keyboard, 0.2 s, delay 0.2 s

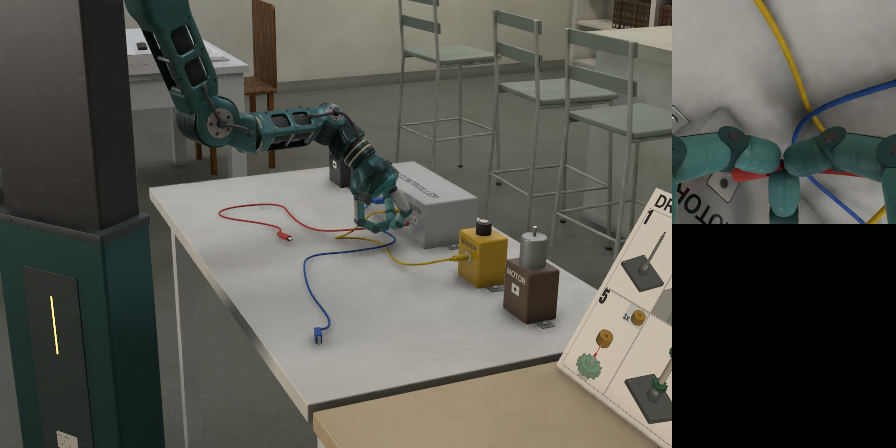R 106 647 1794, 32 94 13, -72 15 68, 5, tips 0 -11 137, 8 5 136, -10 6 137. Base. Camera 1538, 0 34 94, 100 0 0

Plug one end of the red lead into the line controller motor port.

> d1 r1 w1 x2
